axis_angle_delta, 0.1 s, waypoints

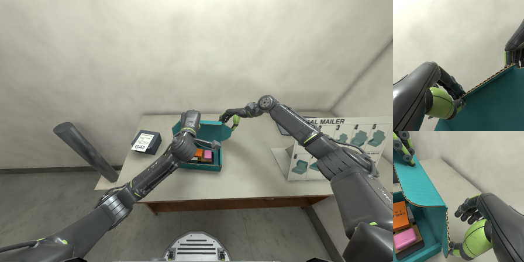R 589 -146 973, -22 38 -90, 82 57 4, 48, tips 12 16 124, 21 79 125, 4 79 125, -13 79 121, -28 81 110. L 556 -2 1042, 68 -9 -73, -72 9 -68, 0, tips 15 -39 123, 20 -53 126, 4 -53 124, -13 -52 122, -27 -50 110. Base. Head 0 46. Camera 103 -2 1449, 70 0 -72, 0 -100 0

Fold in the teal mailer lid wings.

right position: -1.0 1.2 0.3; rotation: 0.71 -0.68 -0.19 1.5; gripper: 5.0; thumb: 0.6 -0.3 0.0; index: 0.0 0.0 -0.1
left position: 0.0 0.1 -1.1; rotation: 0.05 0.98 0.21 1.6; gripper: 0.1; thumb: 0.4 -2.4 -1.1; index: -0.1 1.8 -0.7; middle: 0.0 0.5 -0.2; ring: 0.1 0.6 -0.3; little: 0.0 -0.1 0.0
base: -0.1 0.1 0.1
head: 0.1 0.0
